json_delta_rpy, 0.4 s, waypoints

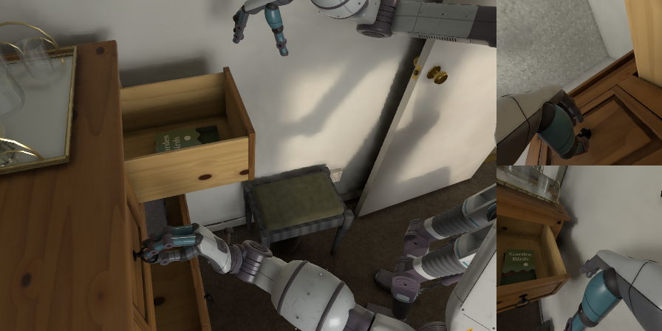R 724 115 545, 0 0 -100, 100 0 0, 119, tips 21 -14 152, 30 130 154, 6 130 155. L 666 692 362, 70 71 5, 3 4 -100, 33, tips 22 -29 153, 29 -83 155, 6 -83 155. Camera 314 898 1063, 32 -56 -76, -87 -50 0

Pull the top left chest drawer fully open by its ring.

{"right": {"position": {"x": 0.0, "y": -0.1, "z": 0.1}, "thumb": {"thumb_x": -0.1, "thumb_y": 0.1, "thumb_z": 0.0}, "index": {"index_x": 0.0, "index_y": -0.1, "index_z": 0.0}, "middle": {"middle_x": -0.1, "middle_y": -0.1, "middle_z": 0.0}}, "left": {"position": {"x": 0.0, "y": 0.0, "z": 0.1}, "grip": 0.16, "thumb": {"thumb_x": 0.1, "thumb_y": -7.3, "thumb_z": 0.1}, "index": {"index_x": 0.0, "index_y": 8.1, "index_z": 0.0}, "middle": {"middle_x": 0.0, "middle_y": 8.1, "middle_z": 0.0}}}
